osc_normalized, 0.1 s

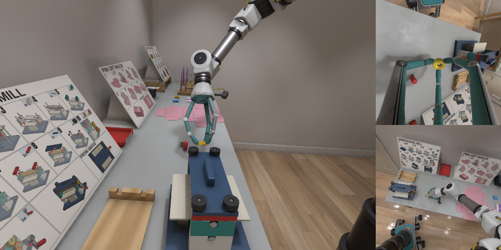R 371 -380 74, 18 57 -80, 68 52 52, 27, tips 0 -18 198, 18 11 199, -18 11 199. Base. Camera 633 127 364, -35 -86 -38, -93 35 5

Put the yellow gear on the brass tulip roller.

[0.017, 0.021, 0.012, 0.111, 0.009, -0.045, 0.86, 0.000, 0.000, 0.000, 0.000, 0.000, 0.000, 0.000, 0.000, 0.000, 0.000, 0.000, 0.000]
